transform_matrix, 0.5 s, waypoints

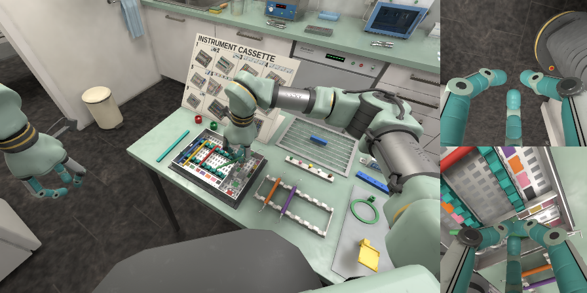R 487 -151 59, 0 0 -100, -25 -97 0, 5, tips 0 -8 147, 7 4 147, -14 9 147. L 419 291 144, 0 -1 -100, -4 -100 1, 20, tips 0 18 146, 16 -9 147, -15 -9 147. Base. Head -11 49. Camera 103 -15 564, 64 -13 -75, -20 -98 0
right matrix: 0.968 -0.252 -0.005 0.487 -0.252 -0.968 -0.003 -0.151 -0.004 0.004 -1.000 0.059; gripper: 0.005; thumb: 0.000 -0.008 0.147; index: 0.007 0.004 0.147; middle: -0.014 0.009 0.147
left matrix: 0.999 -0.045 0.002 0.419 -0.045 -0.999 -0.005 0.291 0.002 0.005 -1.000 0.144; gripper: 0.020; thumb: 0.000 0.018 0.146; index: 0.016 -0.009 0.147; middle: -0.015 -0.009 0.147
base: 0.000 0.000 0.000
head: -0.199 0.848

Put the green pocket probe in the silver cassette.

right matrix: 0.992 0.124 -0.001 0.529 0.124 -0.992 -0.001 -0.074 -0.001 0.001 -1.000 0.058; gripper: 0.000; thumb: 0.000 -0.004 0.145; index: 0.002 0.002 0.144; middle: -0.009 0.006 0.144
left matrix: 0.999 -0.045 0.002 0.419 -0.045 -0.999 -0.005 0.291 0.003 0.005 -1.000 0.144; thumb: 0.000 0.019 0.147; index: 0.015 -0.009 0.146
